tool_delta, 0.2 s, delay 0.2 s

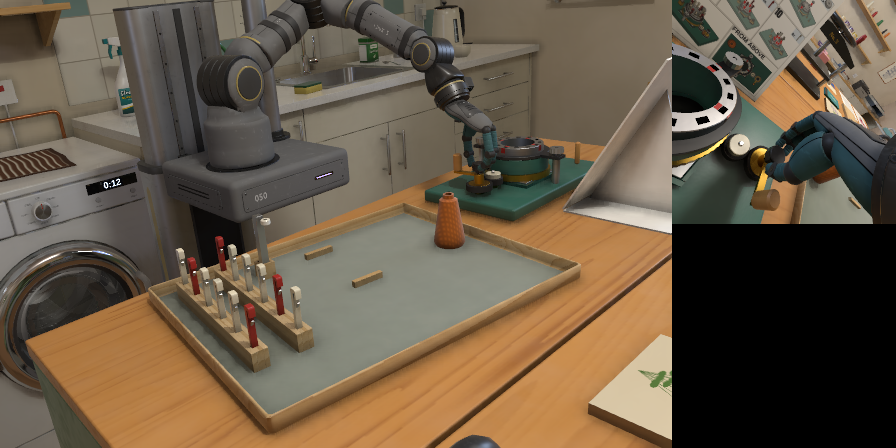R 231 319 1070, 0 100 0, 52 0 -85, 22, tips 12 21 105, 17 56 105, 3 54 105. Base. Camera 1264, -3 36 93, 100 9 0

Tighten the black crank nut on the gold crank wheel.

R501500500500500556482t501515496i500493498m500495498 B500500500
